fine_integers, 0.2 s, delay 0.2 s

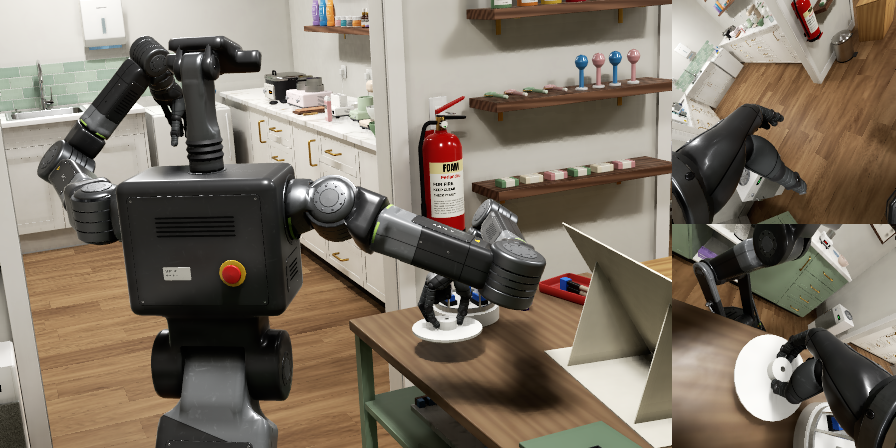R 221 -397 955, 0 0 -100, -22 98 0, 32, tips 15 24 124, 25 70 125, 7 71 125, -10 40 59, -21 40 53. L 468 217 1310, 0 0 -100, -100 0 0, 96, tips 15 12 123, 21 -106 124, 4 -106 125, -13 -107 122, -28 -104 102. Base. Camera -1538 -547 1625, 95 20 -25, 19 -98 -7
22140,-39673,95515,-3438,31187,26,3185,1505,2361,12410,2452,7001,12522,665,7090,12524,-978,4022,5863,-2132,4027,5301,46765,21725,131047,-22204,22185,-15,9600,1503,1197,12309,2111,-10565,12424,399,-10619,12530,-1256,-10691,12154,-2815,-10437,10222,0,0,0

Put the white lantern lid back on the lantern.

23037,-39668,104970,-4835,31038,88,1725,1705,4050,12011,2251,6152,12321,560,6140,12222,-978,4156,5642,-2146,4177,5100,46756,21761,131044,-22200,22181,-23,9600,1502,1197,12309,2111,-10565,12424,399,-10619,12530,-1256,-10691,12154,-2815,-10437,10222,-5,-3,-4
